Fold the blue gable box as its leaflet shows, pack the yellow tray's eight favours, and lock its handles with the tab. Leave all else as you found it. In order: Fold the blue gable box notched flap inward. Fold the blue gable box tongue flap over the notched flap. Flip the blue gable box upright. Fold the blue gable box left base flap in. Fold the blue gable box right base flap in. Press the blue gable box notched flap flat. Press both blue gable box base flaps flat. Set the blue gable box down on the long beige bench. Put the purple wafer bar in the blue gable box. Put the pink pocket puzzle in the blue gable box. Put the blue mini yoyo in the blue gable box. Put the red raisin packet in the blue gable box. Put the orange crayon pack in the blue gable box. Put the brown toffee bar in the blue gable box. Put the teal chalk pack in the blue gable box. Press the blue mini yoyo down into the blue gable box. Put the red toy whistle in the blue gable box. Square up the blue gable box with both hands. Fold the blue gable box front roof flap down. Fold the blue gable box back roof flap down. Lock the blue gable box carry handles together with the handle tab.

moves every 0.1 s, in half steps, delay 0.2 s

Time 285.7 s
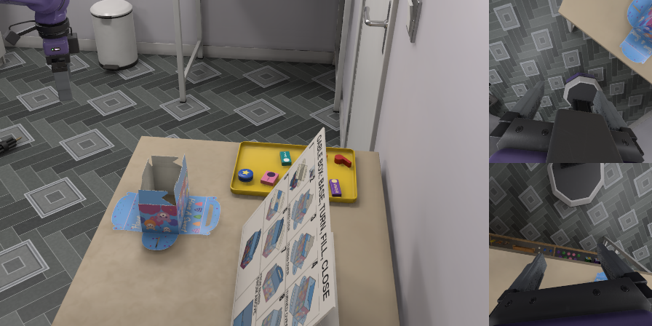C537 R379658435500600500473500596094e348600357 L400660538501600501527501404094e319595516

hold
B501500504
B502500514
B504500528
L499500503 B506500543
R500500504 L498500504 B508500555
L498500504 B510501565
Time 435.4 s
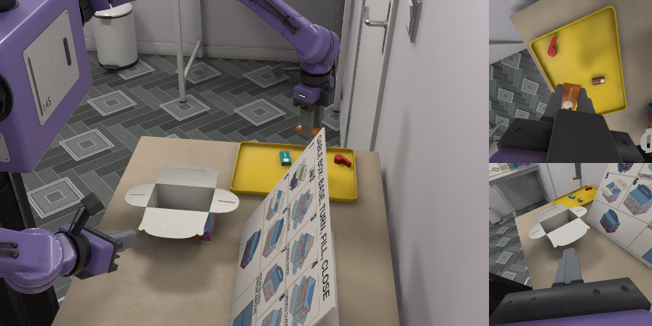C537 R452676433546549574585500447000e374590365 L539684530502600500435501424030e473598575

L414488424500546500500e494476502
L414496424500546500500
L415498426500546500500
L415500426499546503500
L417500425501546502500e503492479
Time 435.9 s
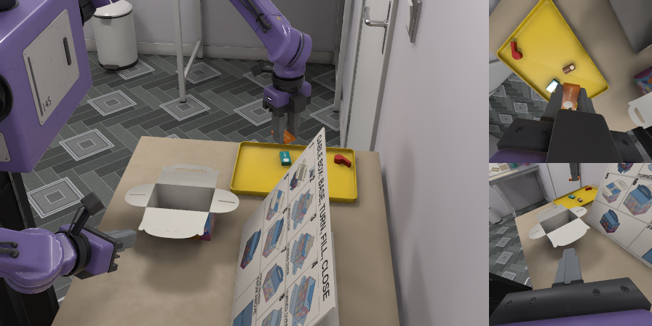C537 R452676433546549574585500447000e374590365 L522681515502600499414501448030e472592574

L416500423501546502500
L413498422500546500500
L410500422498544501500
L409498420498544501500e505494459
L407500419498542501500
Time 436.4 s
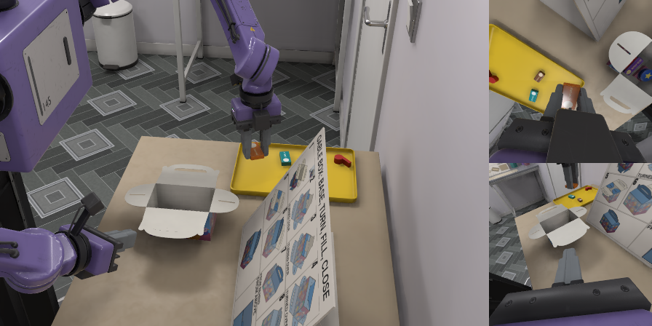C537 R452676432546550574585500447000e374590365 L505681499501600499402501478030e473590569

L406502418500540500500
L409504420500536500500e508500441
L418510426500530500500
L428514434498524501500
L441520447
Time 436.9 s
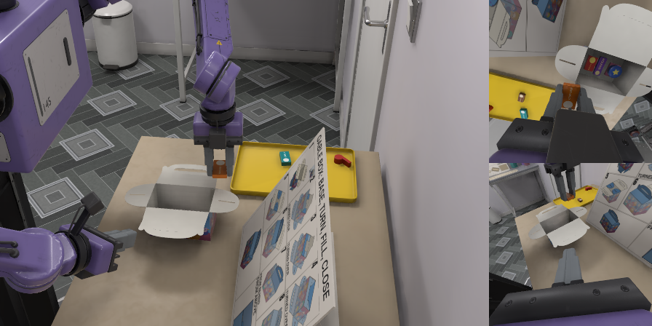C537 R452676432546549574585500447000e374590365 L486681482501600499400501505030e474589558

L454524461
L468526475500502500500
L482524486
L491516494
hold
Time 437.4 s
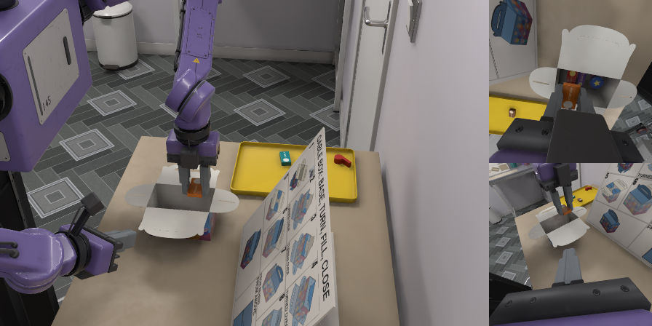C537 R452676432546550574585500447000e374590365 L477686474501600499401501511030e474591549

hold
hold
L500510500
L500524500e506520498
L500542500
L500556500
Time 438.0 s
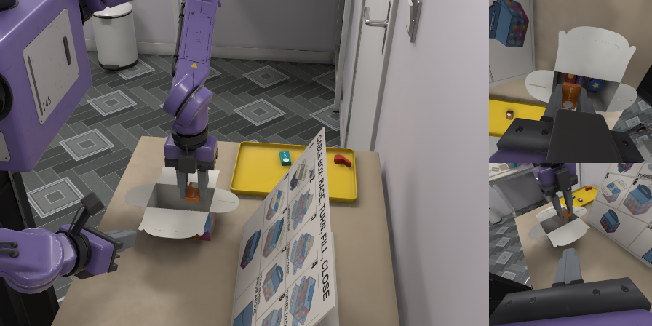C537 R452676432546550574585500447000e374590365 L477688474501600499401501512030e475592548

L500564500
L500566500
L500560500
L499550503e505534492
L499538503
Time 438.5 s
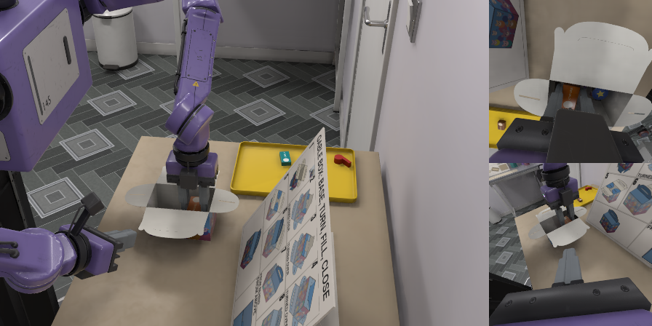C537 R452676432546550574585500447000e374590365 L477700474500600499401501511030e476599545

L498526501
L500514500
L500506500500500500505
L500502500
hold
